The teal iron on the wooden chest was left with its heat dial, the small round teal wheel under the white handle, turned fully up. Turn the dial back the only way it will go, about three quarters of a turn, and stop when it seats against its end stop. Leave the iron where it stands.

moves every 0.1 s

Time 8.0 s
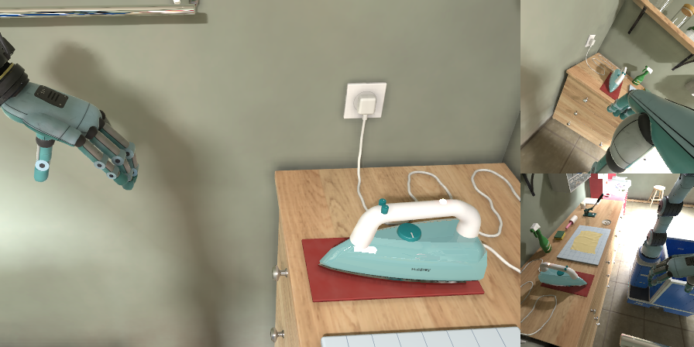C537 R433616406500600500600500507114t518487647i525624648m505625649r485625645l467623622e429536297

hold
Rt508504502i500504499m500501500
Rt544531501i502518492m500511498r500505499l500501500
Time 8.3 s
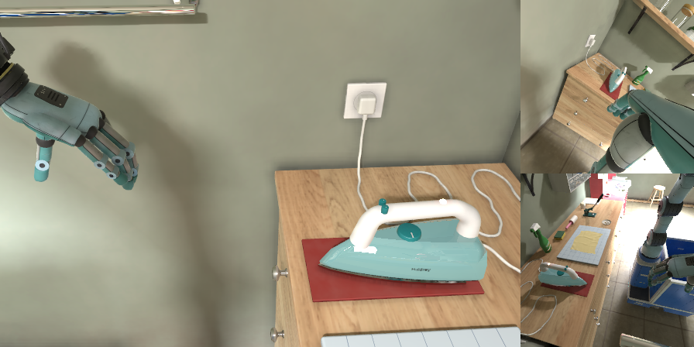C537 R433616406500600500600500507114t520488647i525625648m505625649r485625645l467623622e429536297

Rt568567484i504534480m500527495r498514495l497505497
Rt559596460i506539471m500541486r496535482l492512492
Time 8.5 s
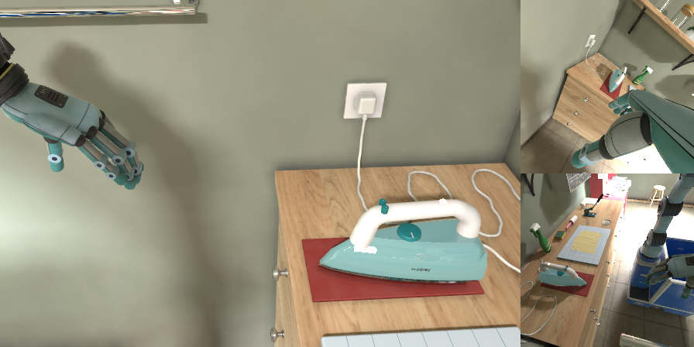C537 R433616406500600500600500507105t563517647i527642640m505638648r485631643l466623622e429536297

Rt511601444i505528477m501542476r495538476l488519484
Rt478572457m501522485r497523485l489519481
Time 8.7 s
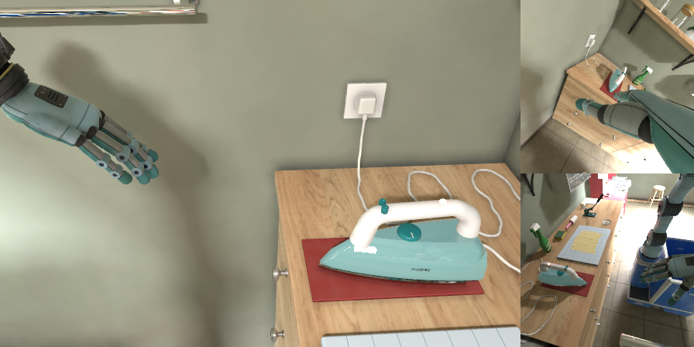C537 R433616407500600500600500507062t593586611i531663624m505668635r481659628l459635614e429536297

Rt478534480i501506494m500512489r498511490l495507493
Ri501503497m500504496r499505495l498503497
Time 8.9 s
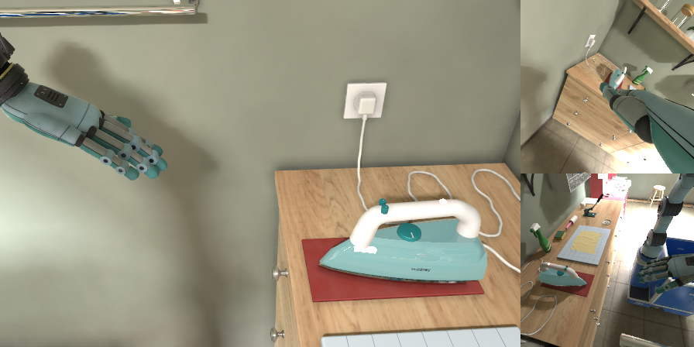C537 R433616407500600500600500507038t575617593i532668619m505676628r480667622l454644605e429536297

Rt497495508i501491508m500469519r500489509l500496504
Rt489486516i502475520m500401517r504430525l504467519
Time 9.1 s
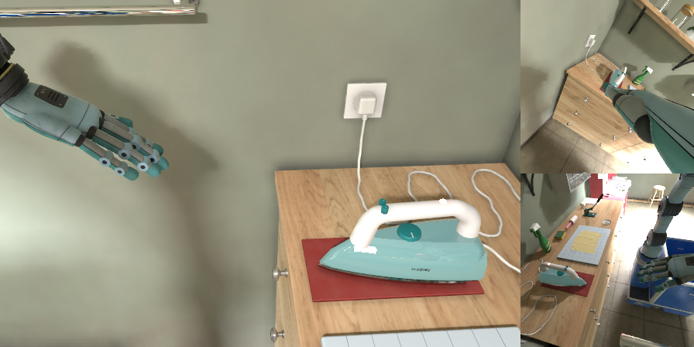C537 R433616406500600500600500507032t570619593i532666621m505672631r480667621l453643606e429536297

Rt479479519i503474519m501374469r508383492l514419509
Rt471479512i502478513m501411433r508397441l519407467
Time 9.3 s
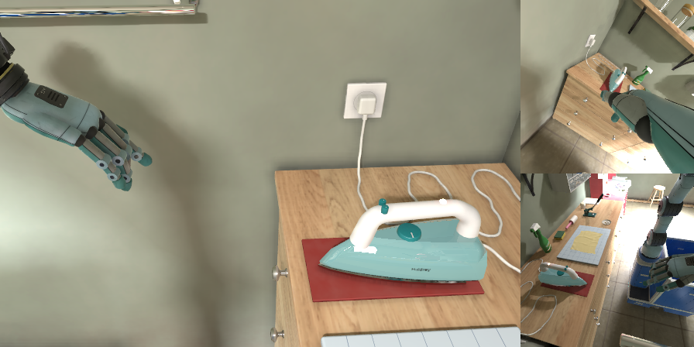C537 R433616406500600500600500507000t559607607i533643639m505578639r483594642l461603626e429536297

Rt480486506i501490504m501469438r505450429l513441441
Rt491497498i500496501l508483456
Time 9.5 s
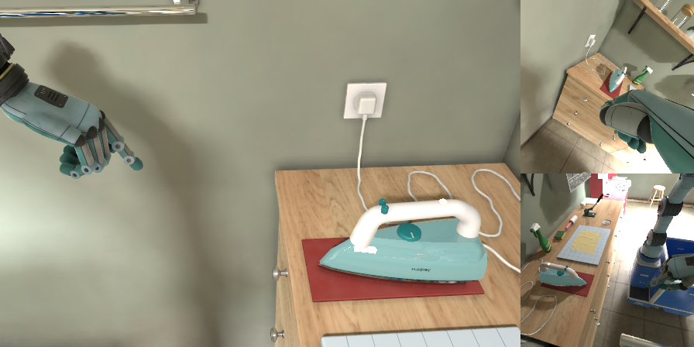C537 R433616406500600500600500507000t544597612i534633645m506547592r488545595l469547598e429536297

Rt499497500m500501491l503501484
Rt500498501i501503498r500501496l501501494
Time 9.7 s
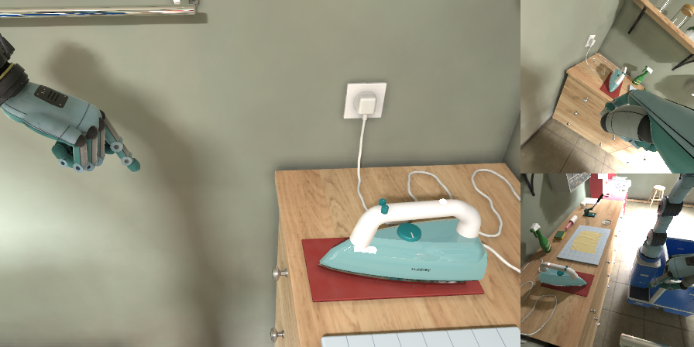C537 R433616407500600500600500507000t540595611i534628647m506547577r488544572l474543569e429536297

R501500499t499498501i501503498l500502497
R503500498501500500500i501504498l500500498
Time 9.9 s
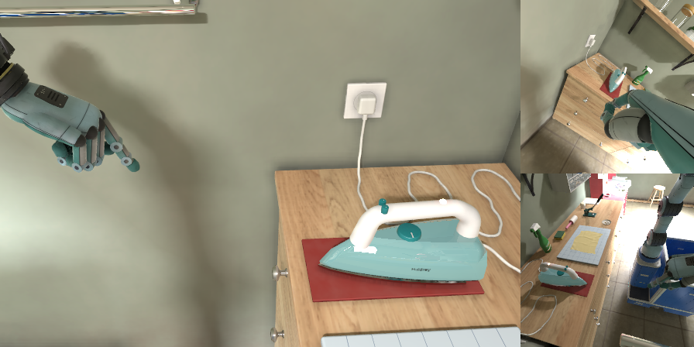C537 R433616406500600500600500507000t539593612i534627647m506548576r488545570l474544566e429536297

R506499496502499501500l500500499
R510498494503499502500
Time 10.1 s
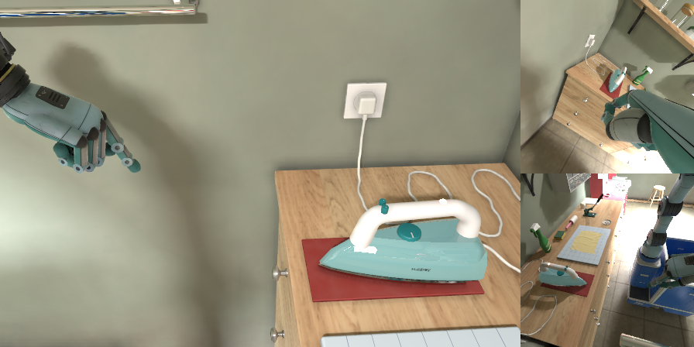C537 R434616406500600501600500508000t539593612i534627647m506548576r488545570l474544566e430536296

R514498492504499503500
R517498489505499503500
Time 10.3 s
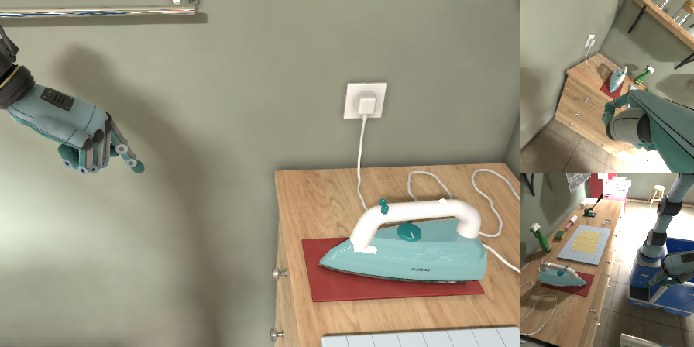C537 R435616405498600502600501508000t539593612i534627647m506548576r488545570l474544565e431536293

R521499486507498503500
R526499484508498504500
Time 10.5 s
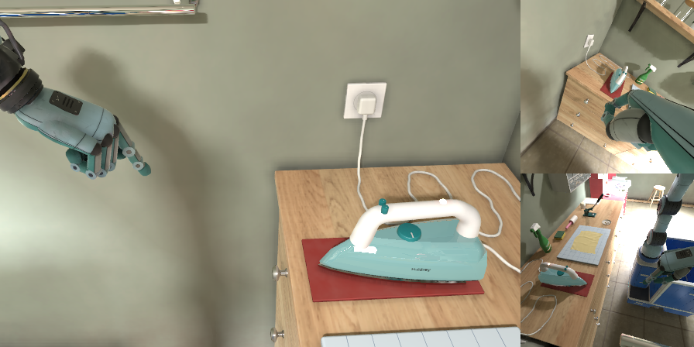C537 R439615403496600506599504510000t539593612i534627647m506548576r488545570l474544565e432535288

R531500482509497505500
R535501480510497505500
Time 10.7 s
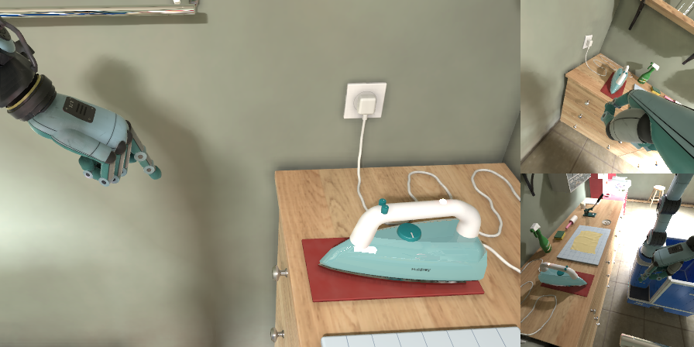C537 R443615401493599510599505511000t539593612i534627647m506548576r488545570l474544565e434535281

R538501478511497505500
R542502477511497506500
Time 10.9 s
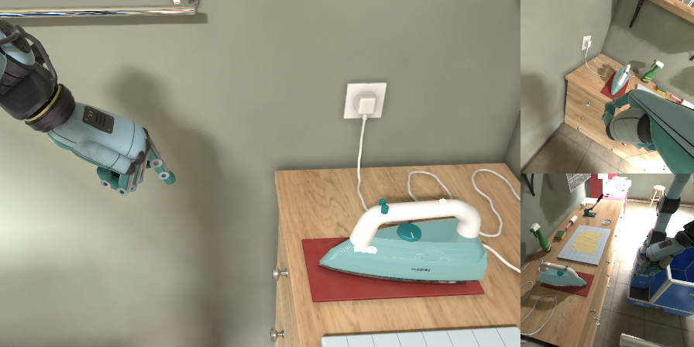C537 R451616397489598517599509514000t539593612i534627647m506548576r488545570l474544565e435535273

R544502476512497506500
R546502475513496507500
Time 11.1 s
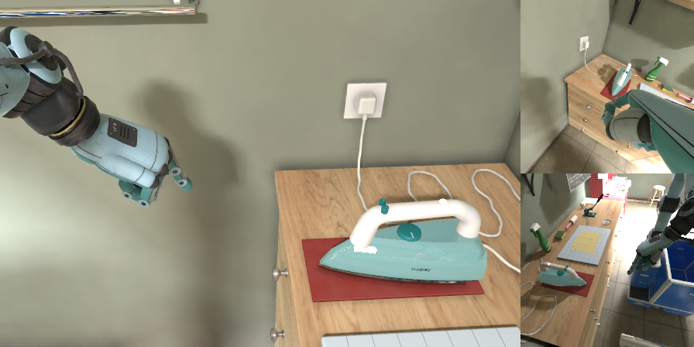C537 R458616394484596523598512517000t539593612i534627647m506548576r488545570l474544565e434535265

R548502475514496507500
R552502475514496507500
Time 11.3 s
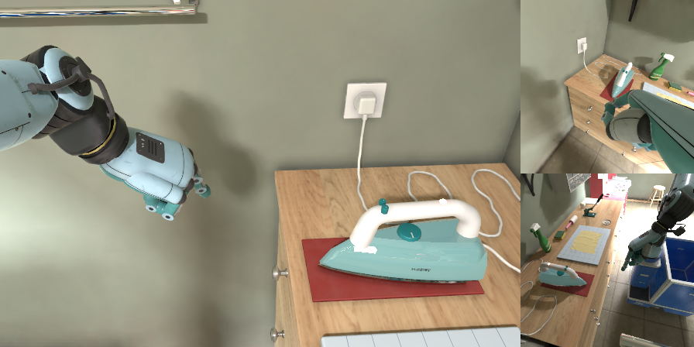C537 R466617390478593530597516521000t539593612i534627647m506548576r488545570l474544565e432536258

R554503477514497507500
R555505478514497507500
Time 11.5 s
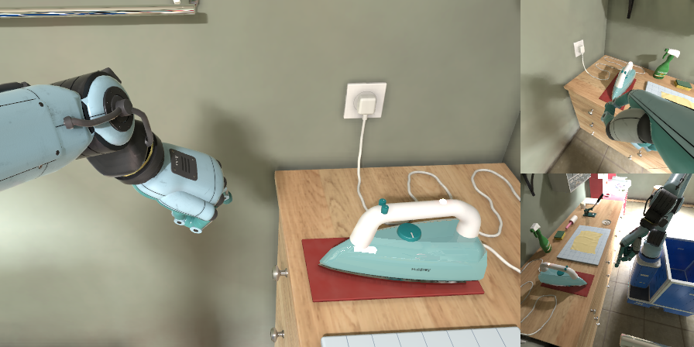C537 R473617387474590536595518524000t539593612i534627647m506548576r488545570l474544565e427537254

R554506479513497506500
R552508479513497506500
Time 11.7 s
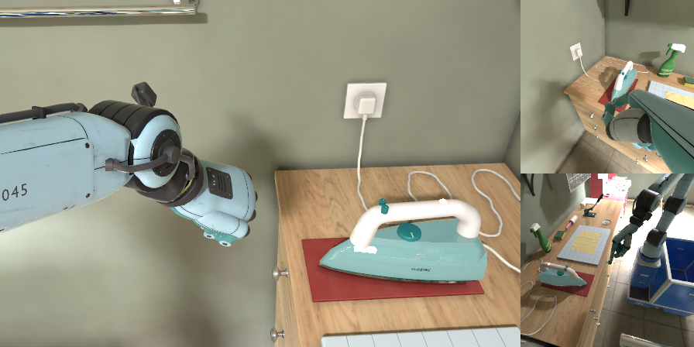C537 R484618383467584543593522529000t539593612i534627647m506548576r488545570l474544565e423537255

R551508479513497505500
R552511479513497506500e499505528
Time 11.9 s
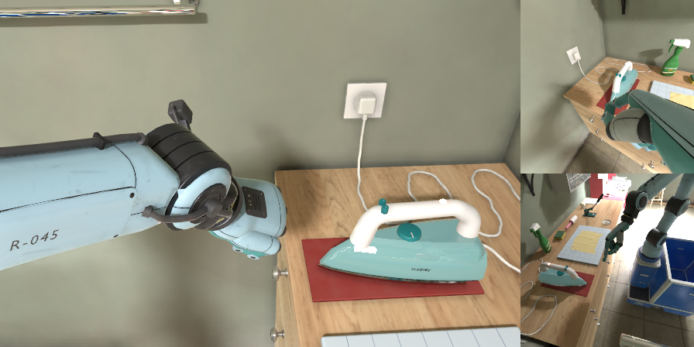C537 R490619381464580547592523531000t539593612i534627647m506548576r488545570l474544565e420538258

R554513480514497507500
R555515482515496507500
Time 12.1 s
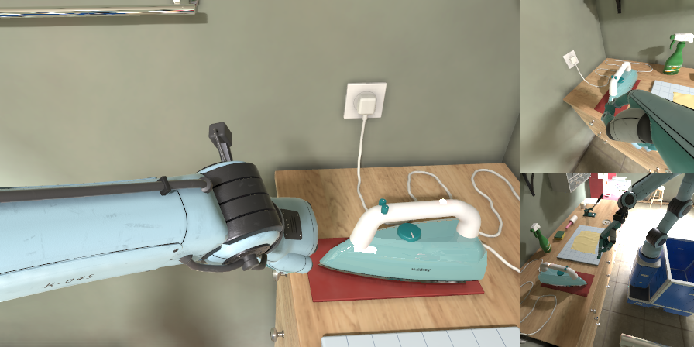C537 R502621377458573554590525536000t539593612i534627647m506548576r488545570l474544565e421539264

R555516484515496507500
R554516486515496507500
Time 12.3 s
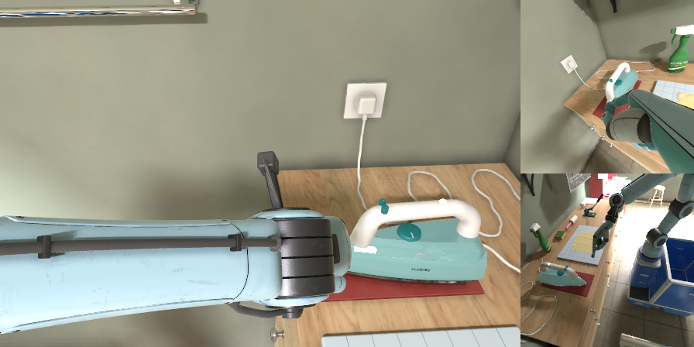C537 R511624374453566559588526541000t539593612i534627647m506548576r488545570l474544565e427539271

R553516488515497507500
R550517490515497507500
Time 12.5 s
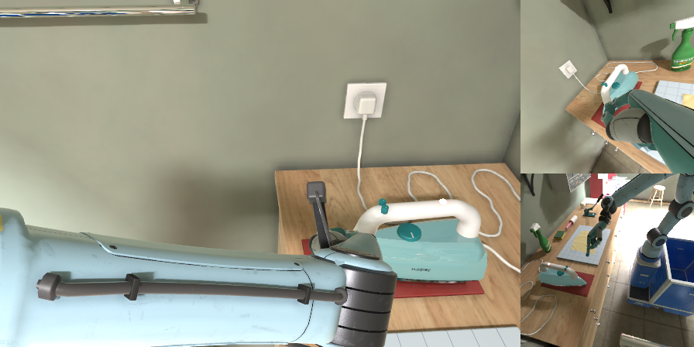C537 R520626372449559563585526545000t539593612i534627647m506548576r488545570l474544565e436541276

R547517492514497507500
R543517495513496507500
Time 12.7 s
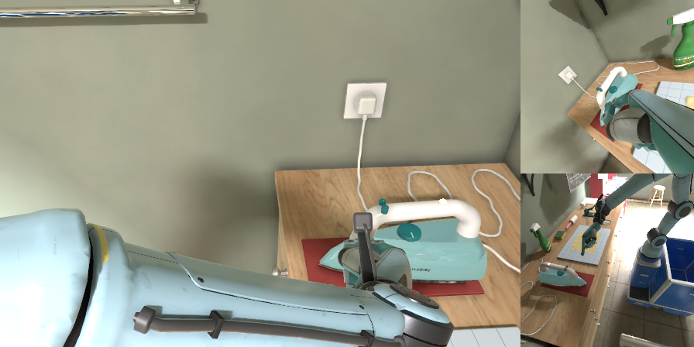C537 R527628371446553566584526548000t539593612i534627647m506548576r488545570l474544565e447542280

R539516498512496507500
R536517500512497507500
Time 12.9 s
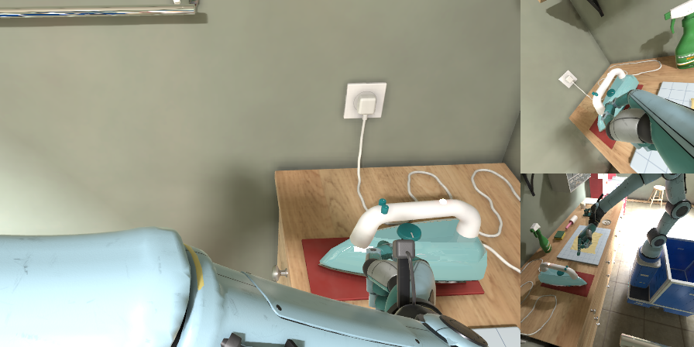C537 R536631371441543568581525553000t539593612i534627647m506548576r488545570l474544565e457545283

R533517502512497507500
R530516504511497506500
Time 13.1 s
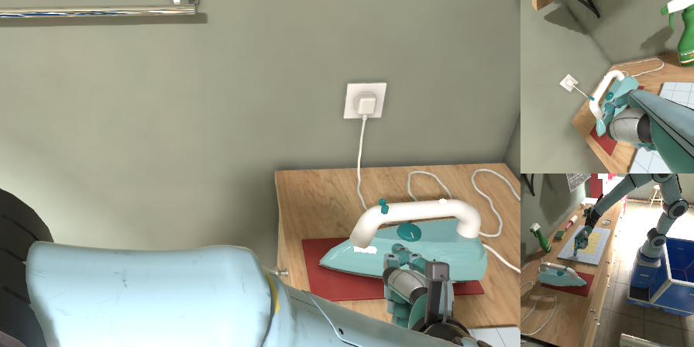C537 R542634371438536570579525556000t539593612i534627647m506548576r488545570l474544565e467548286

R526514506510497505500
R522512509508498505500
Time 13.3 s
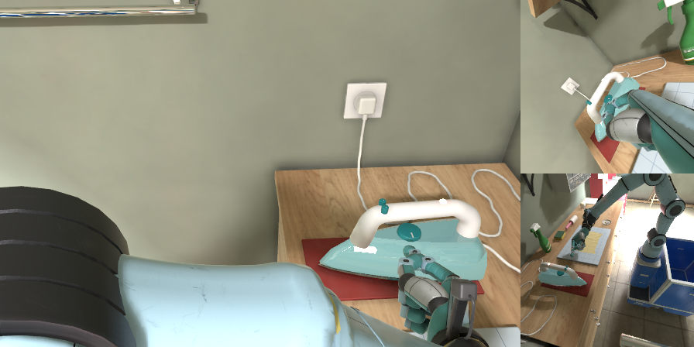C537 R546636372436530571577524560000t539593612i534627647m506548576r488545570l474544565e475552287

R518513511507498505500
R515511513506499504500
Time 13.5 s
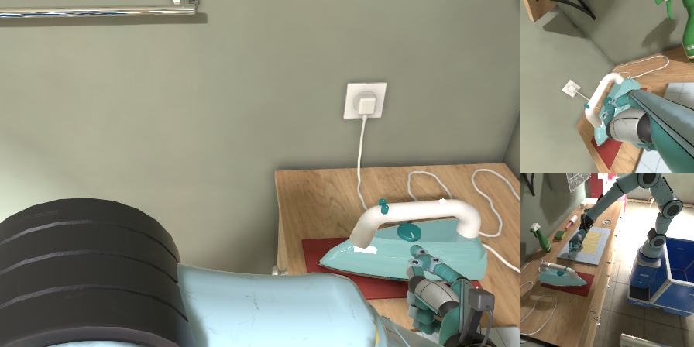C537 R549637374434526571575524561000t539593612i534627647m506548576r488545570l474544565e481555289

R512510513505499503500
R508508513504500502500
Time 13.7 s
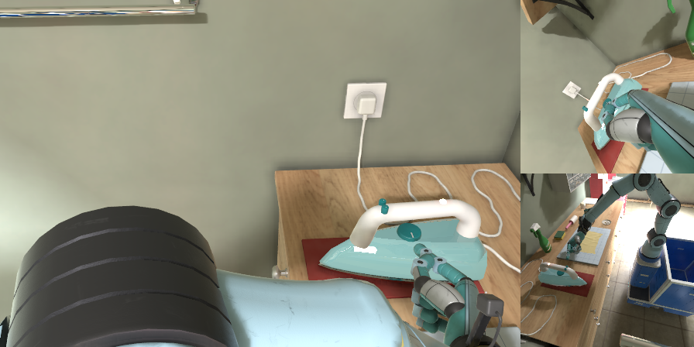C537 R552639377433521571574523563000t539593612i534627647m506548576r488545570l474544565e486557291

R506507513
R503506513502500501500
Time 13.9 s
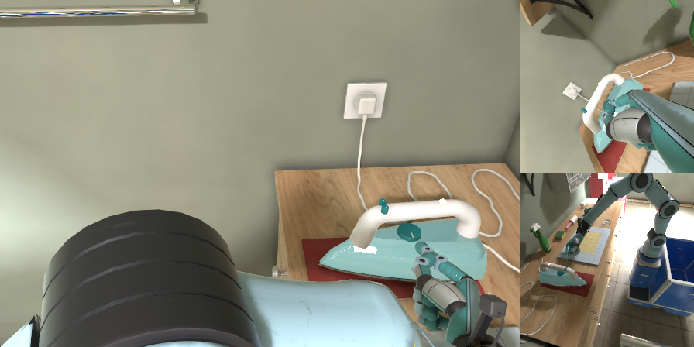C537 R553641379432519571574523564000t539593612i534627647m506548576r488545570l474544565e488559292

R502505512
R501504512
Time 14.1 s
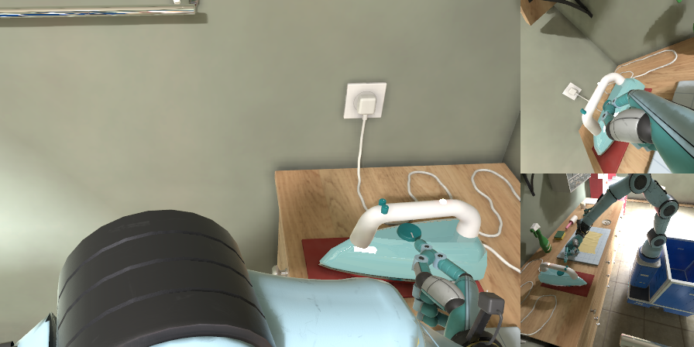C537 R553642381432518571573523564000t539593612i534627647m506548576r488545570l474544565e489560293

R500504511
R499503510
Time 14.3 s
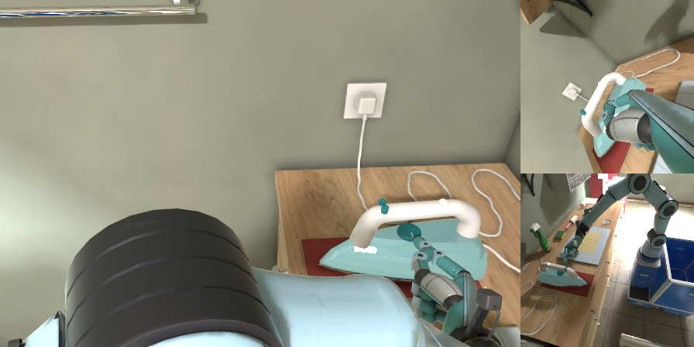C537 R554642383432518571573522564000t539593612i534627647m506548576r488545570l474544565e490560294

R498502508
R499501506
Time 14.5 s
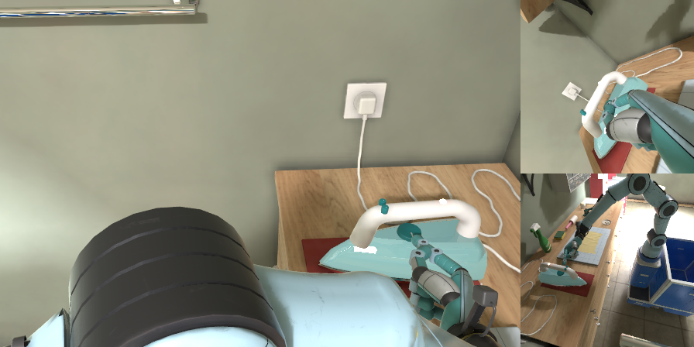C537 R553643385432518571573522564000t539593612i534627647m506548576r488545570l474544565e490561295

hold
hold
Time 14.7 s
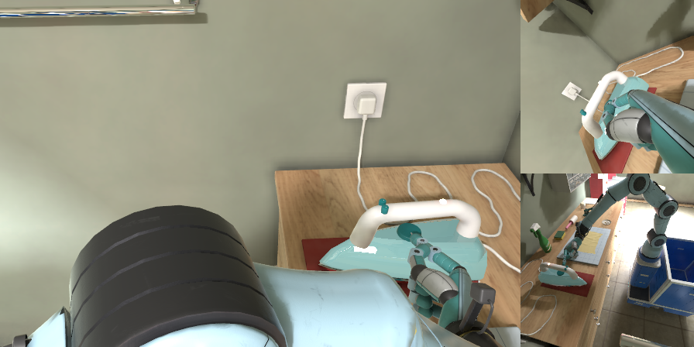C537 R553643386432518571573523564000t539593612i534627647m506548576r488545570l474544565e490561296

hold
R500501503
R499501506
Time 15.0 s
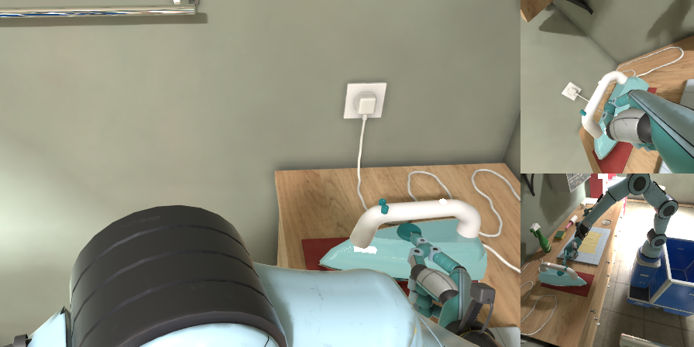C537 R553643386432518571574522564000t539593612i534627647m506548576r488545570l474544565e490561296

R499502510
R498502512
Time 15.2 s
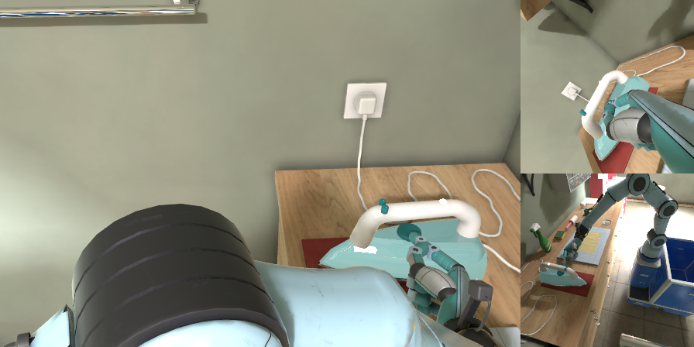C537 R553643387432518571573523564000t539593612i534627647m506548576r488545570l474544565e490561296

R498503514
R499503516
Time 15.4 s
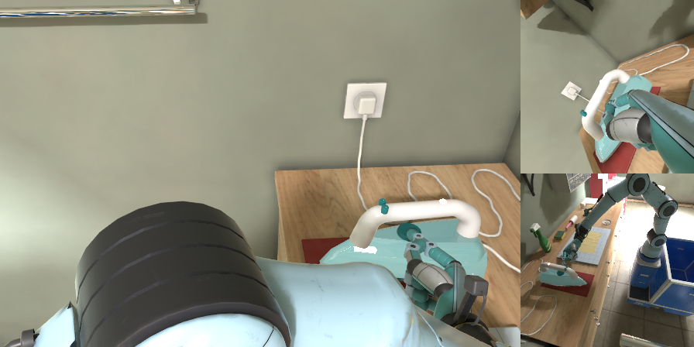C537 R553644390432518571573523564000t539593612i534627647m506548576r488545570l474544565e490561297

R499503516
R499502516
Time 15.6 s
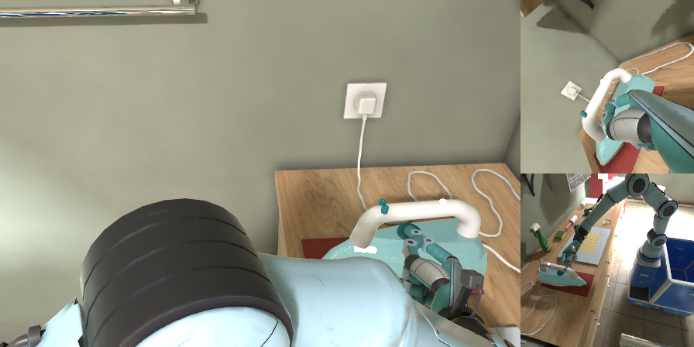C537 R553644393432518571573523564000t539593612i534627647m506548576r488545570l474544565e491562299

R498502514
R498502512
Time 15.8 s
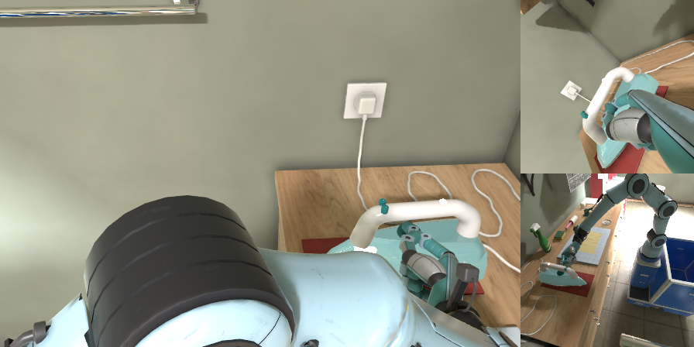C537 R552645395432518571573523564000t539593612i534627647m506548576r488545570l474544565e491563300

R499502509
R499501507
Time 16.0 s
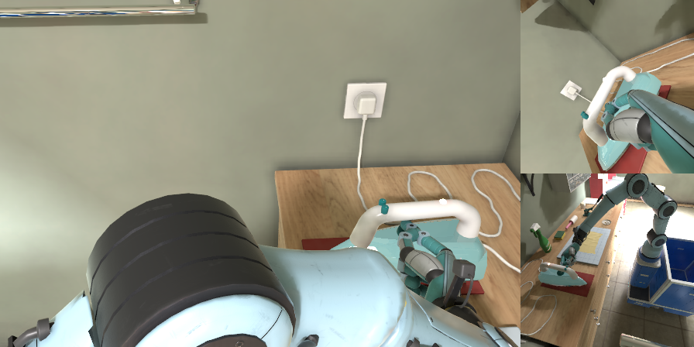C537 R552645397432518571573523564000t539593612i534627647m506548576r488545570l474544565e491563301

R500501505
R499501504
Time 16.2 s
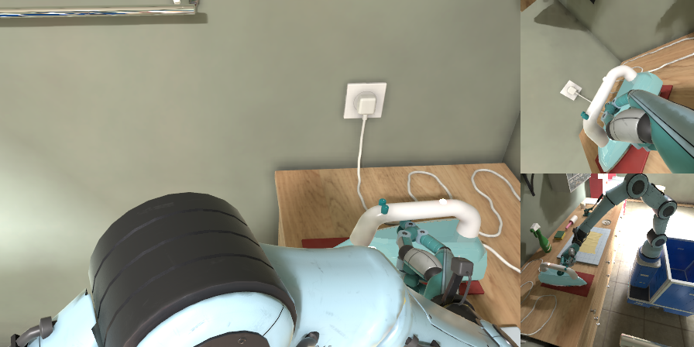C537 R552645398432518571573523564000t539593612i534627647m506548576r488545570l474544565e491563302

R500502503
R500502502
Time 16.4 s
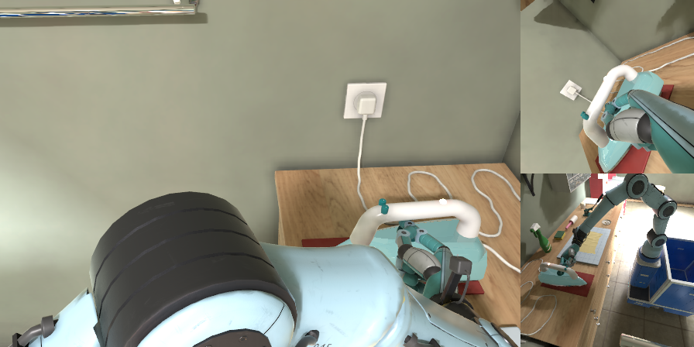C537 R552646399432518571573523564000t539593612i534627647m506548576r488545570l474544565e491563302

R501502501
R501502500
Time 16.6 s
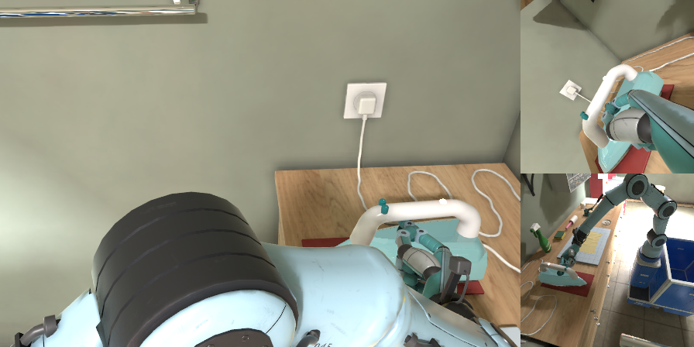C537 R552646399432518571573523564000t539593612i534627647m506548576r488545570l474544565e492564302

Ri500504498
Ri500504497
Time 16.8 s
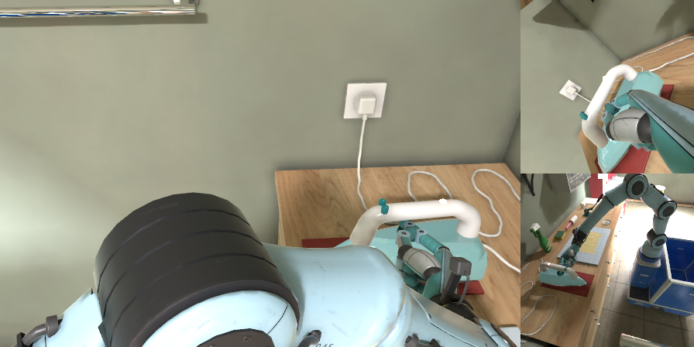C537 R552646399432518571573522564000t539593612i534626648m506548576r488545570l474544565e492564302

Ri500505497
Ri500506496
Ri500506495
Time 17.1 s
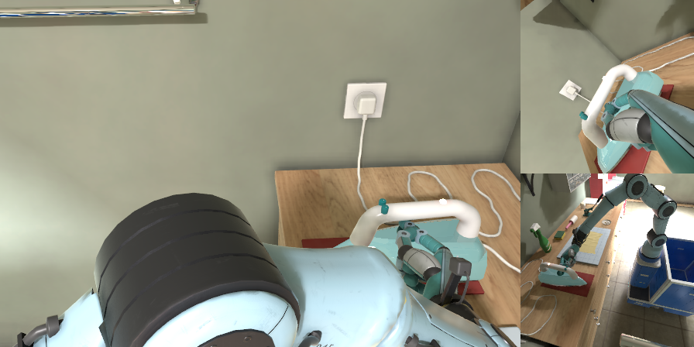C537 R552646399432518571574522564000t539593612i534626648m506548576r488545570l474544565e492564302

Ri500507495
R499501500i499507494
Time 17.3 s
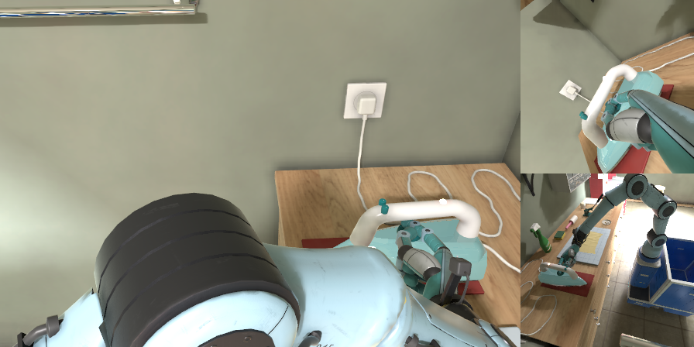C537 R552646399432518571573522564000t539593612i535631644m506548576r488545570l474544565e492564302

Ri499506494
R498502499
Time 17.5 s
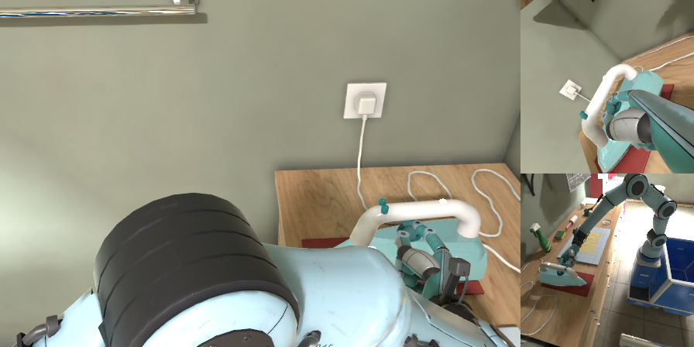C537 R552647399432518571573522564000t539593612i535633641m506548576r488545570l474544565e492564302

hold
R498501497
